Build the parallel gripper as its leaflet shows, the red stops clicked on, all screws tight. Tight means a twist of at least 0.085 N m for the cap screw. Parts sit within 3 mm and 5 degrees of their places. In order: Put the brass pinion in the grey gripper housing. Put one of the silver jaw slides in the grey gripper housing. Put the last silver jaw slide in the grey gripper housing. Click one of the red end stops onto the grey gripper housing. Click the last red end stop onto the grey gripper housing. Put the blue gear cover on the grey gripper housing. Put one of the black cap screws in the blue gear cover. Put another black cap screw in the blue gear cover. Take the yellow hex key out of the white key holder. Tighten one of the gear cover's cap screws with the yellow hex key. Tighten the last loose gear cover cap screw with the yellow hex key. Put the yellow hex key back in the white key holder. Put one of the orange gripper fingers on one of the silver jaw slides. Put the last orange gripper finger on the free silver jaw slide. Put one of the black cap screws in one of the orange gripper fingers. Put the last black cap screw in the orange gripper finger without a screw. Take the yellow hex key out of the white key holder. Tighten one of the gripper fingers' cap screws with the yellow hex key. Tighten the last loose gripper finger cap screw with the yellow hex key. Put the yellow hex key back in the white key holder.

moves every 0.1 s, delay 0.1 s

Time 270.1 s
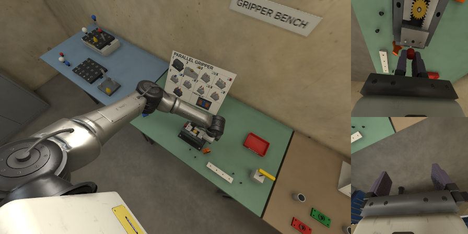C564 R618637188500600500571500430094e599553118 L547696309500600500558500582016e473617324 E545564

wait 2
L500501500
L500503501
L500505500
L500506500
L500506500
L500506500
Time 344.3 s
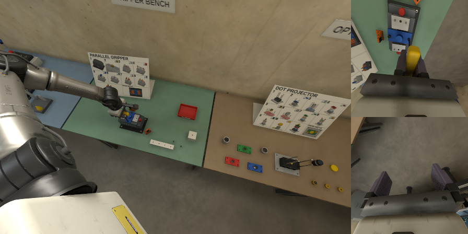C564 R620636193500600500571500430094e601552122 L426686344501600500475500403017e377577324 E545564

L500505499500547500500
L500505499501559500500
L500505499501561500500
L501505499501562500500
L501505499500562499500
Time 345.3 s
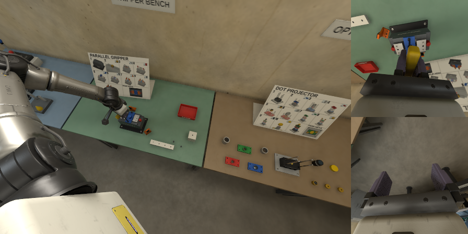C564 R620636193500600500571500430094e601552122 L426686345499600500423499564017e377578324 E545564

L501505498499562499500
L501505498499562499500
L501505498499560499500
L501505497499553499500
L501505497498546500500
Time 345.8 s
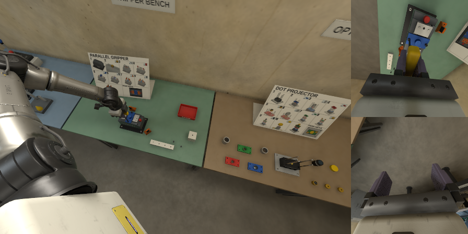C564 R620636193500600500571500430094e601552122 L426686345499600501523499597017e377577324 E545564

L501505497499542500500
L501505497499541500500
L500505497499541499500
L500505498498541500500
L501501499499541500500
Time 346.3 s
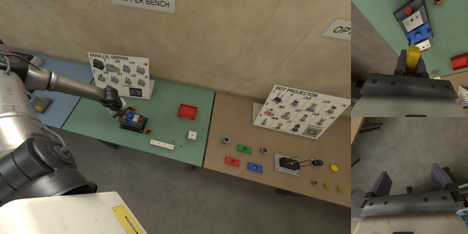C564 R620636193500600500571500430094e601552122 L426686344500600501584500555017e377578324 E545564

L501501498499539500500
L501501498499530500500
L500501498499520500500
L500501498499515500500
L500500500500494500500
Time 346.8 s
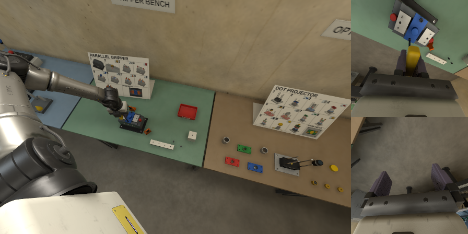C564 R620636193500600500571500430094e601552122 L426687344500600502600500504017e377578324 E545564

hold
hold
L500500500
hold
L500499500499500500500
L500498501
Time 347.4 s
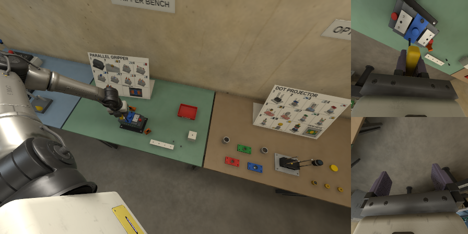C564 R620636193500600500571500430094e601552122 L426687344499600502599500512017e377578324 E545564

L500496501498500500500
L500495500
L500492500
L500487500
L500485501500496500500
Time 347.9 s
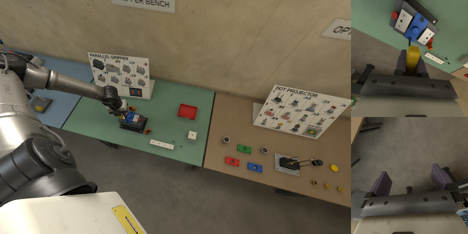C564 R620636193500600500571500430094e601552122 L426684345499600499599501512017e377576325 E545564

L500488502500488500500
L501493502500478500500
L501497504500467500500
L501500505500457500500
L501501505500451500500
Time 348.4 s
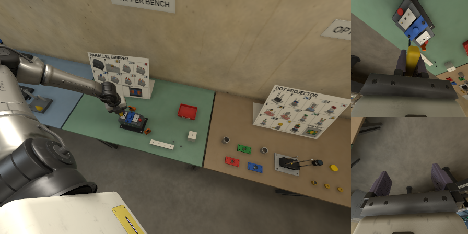C564 R620636193500600500571500430094e601552123 L426679345500600499594501534017e377571325 E545564

L502500505501449500500
L502500506501448500500
L502500506500448500500
L502500506500447500500
L502500506500447500500
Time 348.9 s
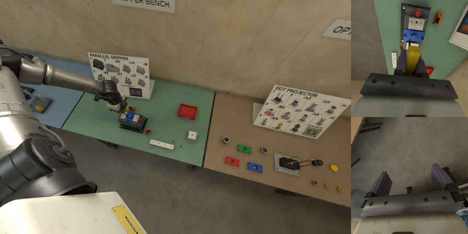C564 R620636193500600500571500430094e601552123 L427679349500600500521500598017e377573325 E545564

L502500506500448500500
L502500506500448500500
L501500506500447500500
L501501506500447500500
L502501505500448501500
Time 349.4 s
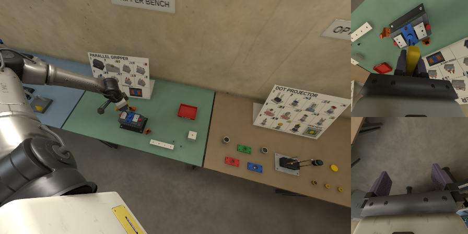C564 R620636193500600500571500430094e601552123 L428679352500600499431501572017e377575325 E545564

L502501505500447501500
L502501506500447500500
L501501507500447500500
L501502506500448500500
L502502506500448500500
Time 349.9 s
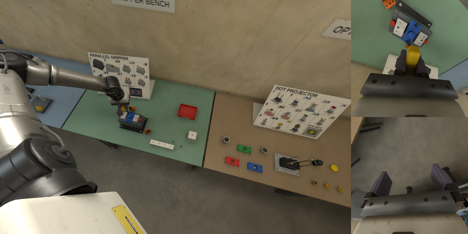C564 R620636193500600500571500430094e601552123 L429680355500600499401500483017e378578325 E545564

L502501505500447500500
L502501506500447501500
L501502506500448501500
L501501505500451500500
L501501504500456500500
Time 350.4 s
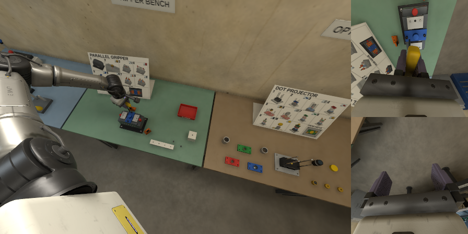C564 R620636193500600500571500430094e601552123 L430681358500600500458500409017e378581325 E545564

L501501504500466500500
L501501503500478500500
L501501502500488500500
L501502501500495500500
L500503500
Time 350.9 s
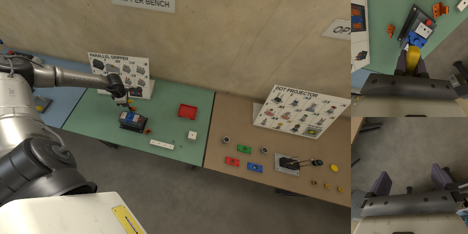C564 R620636193500600500571500430094e601552123 L430682360500600500511500401017e379582325 E545564

hold
hold
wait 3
L500501501
L500503501
L501504501
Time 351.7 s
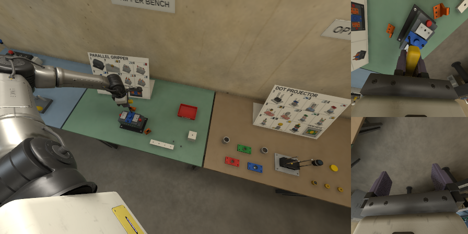C564 R620636193500600500571500430094e601552123 L430682360500600500512500401017e379583325 E545564

L500504501
L500504500
L500504500500503500500
L500503500501523500500
L500502499501545500500
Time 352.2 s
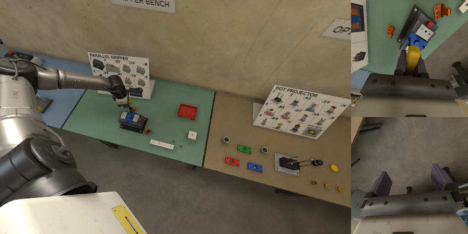C564 R620636193500600500571500430094e601552123 L430685360500600500510500401017e379586325 E545564

L500502499500557500500
L500501500500560500500
L500501500500560500500
L500501499500561500500
L500500500500561500500
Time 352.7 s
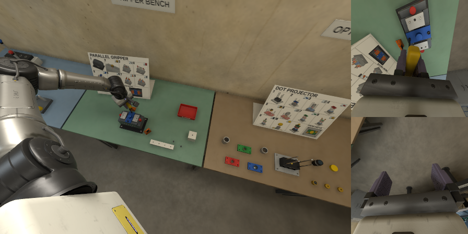C564 R620636193500600500571500430094e601552123 L430685360500600500431500428017e379586325 E545564

L500500500500561500500
L500500500500561500500
L499500500500557500500
L499500500500537499500
L500500500500516500500
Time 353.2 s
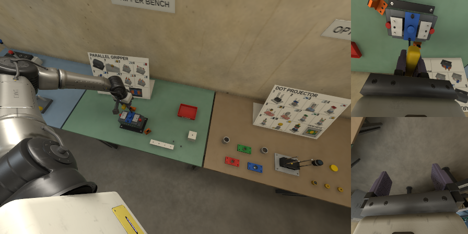C564 R620636193500600500571500430094e601552123 L430685360500600500408500540017e380585325 E545564

hold
L500500500500501500500
hold
hold
L500497500
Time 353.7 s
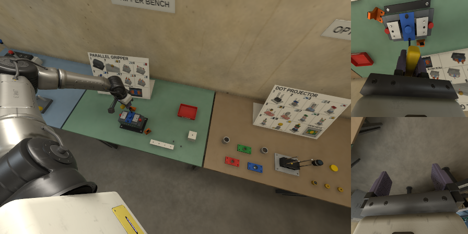C564 R620636193500600500571500430094e601552123 L430685360500600500415500553017e380585325 E545564

L500495500500497500500
L500495500500479500500
L501498500500460500500
L501500500500451500500
L500500500500450500500
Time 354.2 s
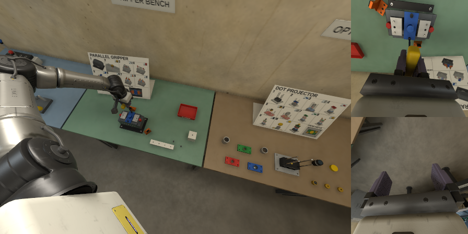C564 R620636193500600500571500430094e601552122 L430684360500600500406500534017e379584325 E545564

L500500500500450500500
L500500500500449500500
L500500500500449500500
L500500501500450500500
L500500501500450500500
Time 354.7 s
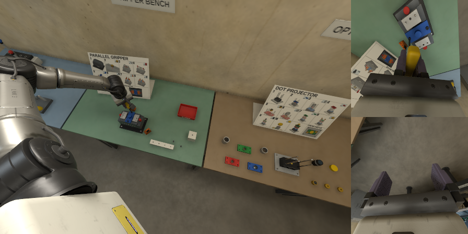C564 R620636193500600500571500430094e601552123 L430684360500600500417500445017e379584325 E545564

L500500500500449500500
L500500500500449500500
L500500500500453500500
L500503500500470500500
L500505500500493500500
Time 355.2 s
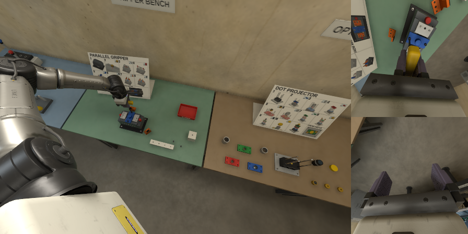C564 R620636193500600500571500430094e601552123 L430684360500600500494500400017e379585325 E545564

L500504500500523500500
L500502500500547500500
L500500500500558500500
L500501500500560500500
L500501500500561500500
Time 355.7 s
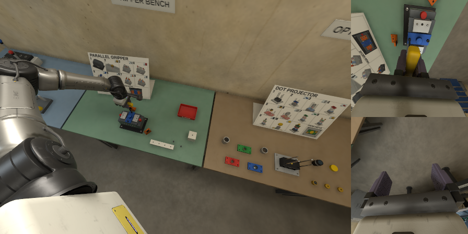C564 R620636193500600500571500430094e601552122 L430685360500600500456500410017e379586325 E545564

L500501500500561500500
L500501499501561500500
L500501499501561500500
L500501500500561500500
L500501500500561500500
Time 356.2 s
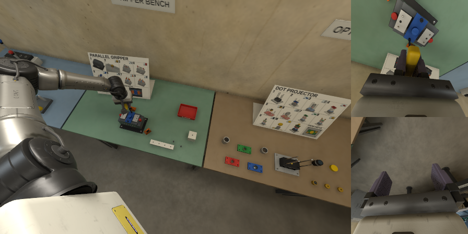C564 R620636193500600500571500430094e601552123 L430685360500600500400500500017e379586325 E545564

L500501500500561500500
L500501500500561500500
L500501500500561500500
L500501500500561499500
L500501500500561499500
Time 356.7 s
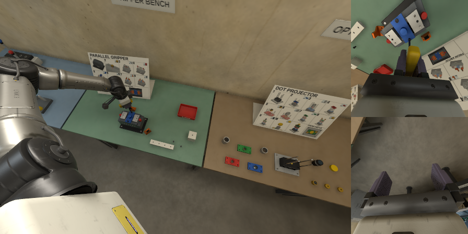C564 R620636193500600500571500430094e601552123 L430686360499600500457500590017e380585325 E545564

L500501500500561500500
L500501500500562500500
L500501500500562500500
L500501500500561500500
L500501500500561500500
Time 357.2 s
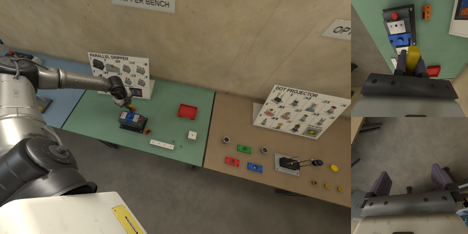C564 R620636193500600500571500430094e601552122 L430686360499600500554500584017e380585326 E545564

L500501500500561500500
L501501500500561500500
L501501500500561500500
L501501500500557500500
L500501500500536500500
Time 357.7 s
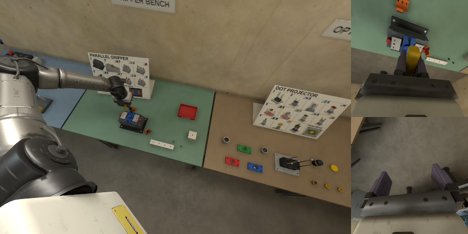C564 R620636193500600500571500430094e601552122 L430686360500600501597500477017e380585326 E545564

L500501500500513500500
hold
hold
L500498500
L500495500500496500500
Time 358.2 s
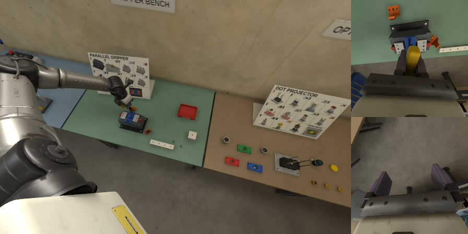C564 R620636193500600500571500430094e601552122 L430686360500600500585500447017e380585326 E545564

L500494500500475500500
L500497500500452500500
L500500500500441500500
L500500500500439500500
L499500500500439500500
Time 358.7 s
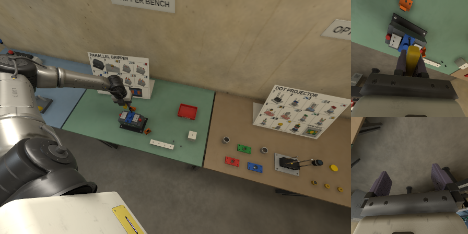C564 R620636193500600500571500430094e601552123 L430684360500600501599500513017e380584326 E545564

L500500499500440500500
L500500500500439500500e502499502
L500500500500439500500
L500499500500439499500
L500500499500439499500
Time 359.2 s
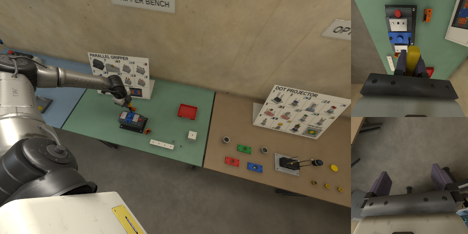C564 R620636193500600500571500430094e601552122 L430684360499600500531500595017e380583326 E545564

L500500500500439500500
L500500500500439500500
L500500500500439500500
L500500499500439500500
L501500499500439500500
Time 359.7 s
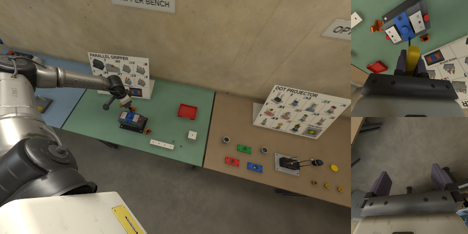C564 R620636193500600500571500430094e601552122 L430684360500600500436500577017e380583326 E545564

L501500500500439500500
L501500501500439500500
L500500500500439500500
L500500500500439500500
L500500501500439500500
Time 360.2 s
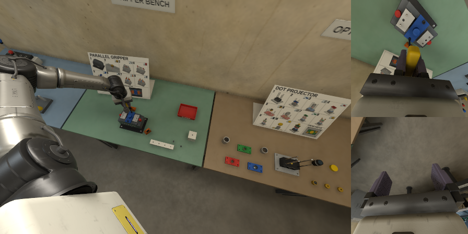C564 R620636193500600500571500430094e601552122 L430684360500600500406500465017e379584325 E545564

L500500501500439500500
L500500500499439500500
L500500500500439500500
L500500501500444500500
L500503500500464500500
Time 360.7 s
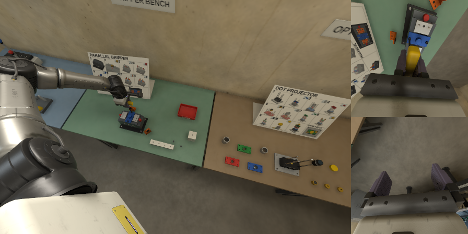C564 R620636193500600500571500430094e601552122 L430684360500600501491501400017e379585325 E545564

L500505500500490500500
L500504500500523500500
L500502500500548500500
L500501499500559500500
L500501499500561500500
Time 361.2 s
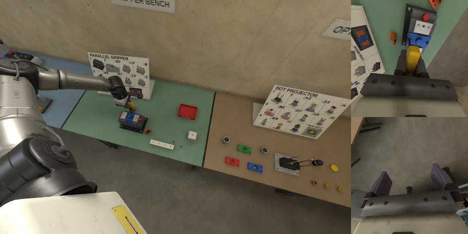C564 R620636193500600500571500430094e601552122 L430686360500600500467500406017e379586325 E545564

L500501499500561500500
L500501499500561500500
L500501499500561500500
L500501500500561500500
L500501500500561500500
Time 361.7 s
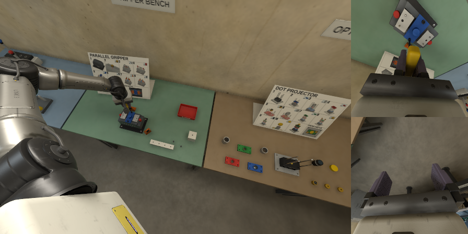C564 R620636193500600500571500430094e601552122 L430686360500600500401500490017e380586325 E545564

L500501500500561500500
L500501500500561500500
L499501500500561499500
L499501500500560499500
L500501500500561500500
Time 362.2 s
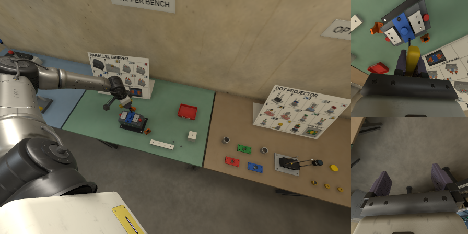C564 R620636193500600500571500430094e601552122 L430686360500600500448500585017e380585325 E545564

L500501500500561500500
L500501500500561500500
L500501500500561500500
L500501500500561500500
L500501500500561500500
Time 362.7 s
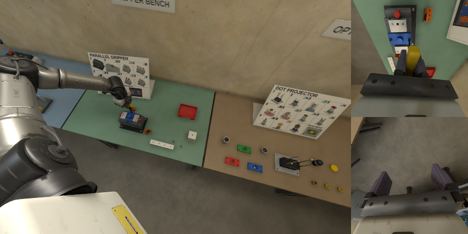C564 R620636193500600500571500430094e601552122 L430686360500600500554500584017e380585326 E545564

L500501500500561500500
L501501500500561500500
L501501500500561500500
L501501500500561500500
L500501500500557500500
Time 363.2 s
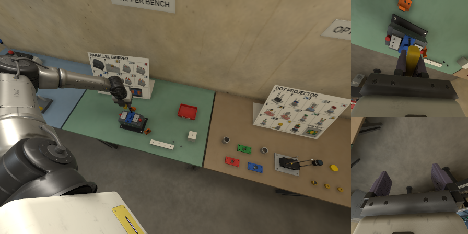C564 R620636193500600500571500430094e601552122 L430686360500600500599500488017e380585326 E545564

L500501500500536500500
L500501500500514500500
hold
hold
L500498500
L500495500500495500500
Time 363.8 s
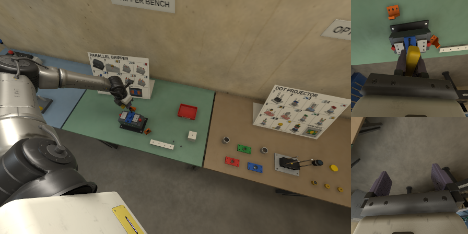C564 R620636193500600500571500430094e601552122 L430686360500600500584500446017e380585326 E545564

L500495500500474500500
L500497500500452500500
L500500499500441500500
L499500500500440500500
L500500500500439500500
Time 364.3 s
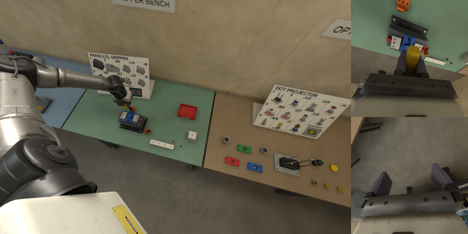C564 R620636193500600500571500430094e601552122 L430684360500600501600500502017e380584326 E545564

L500500500500439500500
L500500499500439500500e502498502
L500500499500439500500
L501499501500439500500
L500500499500439500500
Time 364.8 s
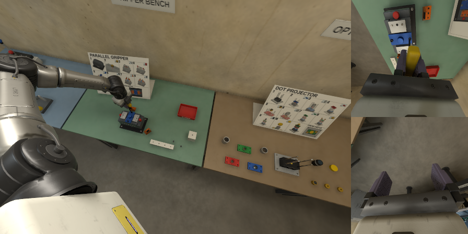C564 R620636193500600500571500430094e601552123 L430685360499600500541500591017e380583326 E545564

L500500499500439500500
L500500500501439500500
L500500500501439500500
L500500500500440500500
L500500500500440500500
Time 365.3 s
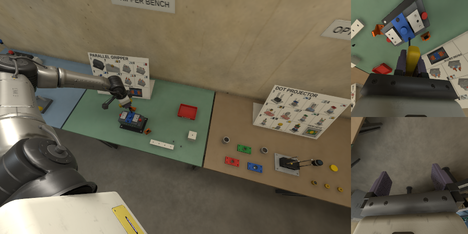C564 R620636193500600500571500430094e601552123 L430685360500600500436500577017e380584326 E545564

L501500500500439500500
L501500500500439500500
L500500500500439500500
L500500500500439500500
L500499500500439500500
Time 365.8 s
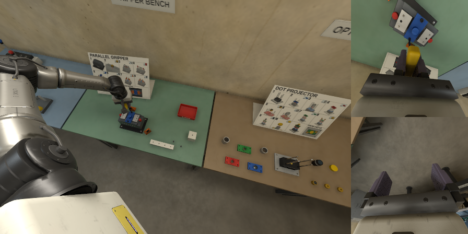C564 R620636193500600500571500430094e601552123 L430685360500600500401500487017e380584326 E545564

L500499501500439500500
L500500501500439500500
L500500501500439500500
L500501500500443500500
L500503500500464500500
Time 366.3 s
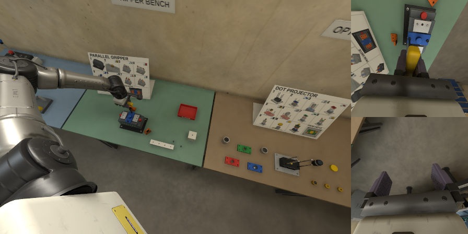C564 R620636193500600500571500430094e601552123 L430685360500600500469500405017e379585325 E545564

L500506500500490500500
L500504500500522500500
L500502500500547500500
L500501499500559500500
L500501499500561500500
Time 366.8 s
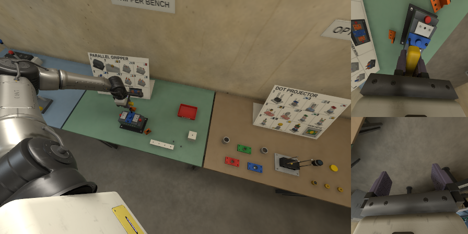C564 R620636193500600500571500430094e601552123 L430686360500600500478500403017e380586325 E545564

L500501499500561500500
L500501499500561500500
L500501499500561500500
L500501500500562500500
L500501500500561500500
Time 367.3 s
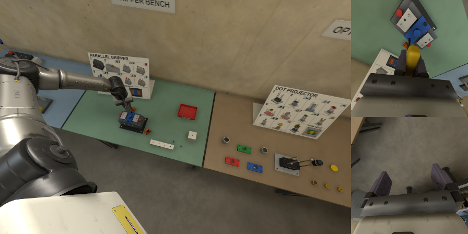C564 R620636193500600500571500430094e601552123 L430686360500600500402500478017e380586325 E545564

L499502500500561500500
L499502500500561499500
L500502500500561500500
L500502499500561500500
L500502499500561500500
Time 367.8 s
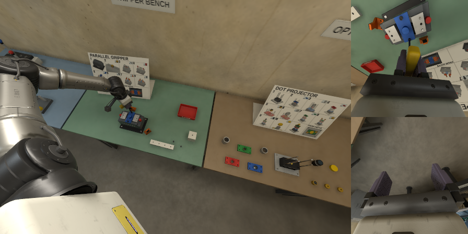C564 R620636193500600500571500430094e601552123 L430686360500600499430501571017e380585326 E545564

L500502500500561499500
L500502500500561500500
L500502500500561500500
L500502500500561500500
L500502500500561500500
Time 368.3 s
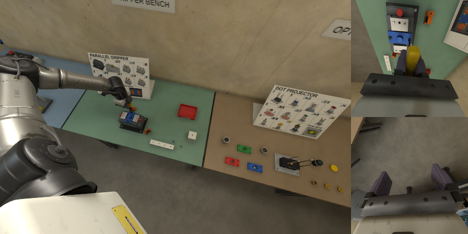C564 R620636193500600500571500430094e601552123 L430686360499600500534500594017e380585326 E545564

L500502500500561500500
L500502500500561500500
L500502500500561500500
L500502500500561500500
L500502500500557500500
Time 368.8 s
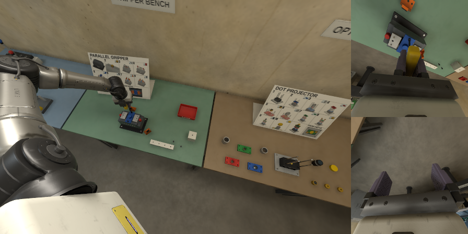C564 R620636193500600500571500430094e601552123 L430686360500600500600500499017e380585326 E545564

L500502500500536500500
L500502499500513500500
hold
hold
L500498500
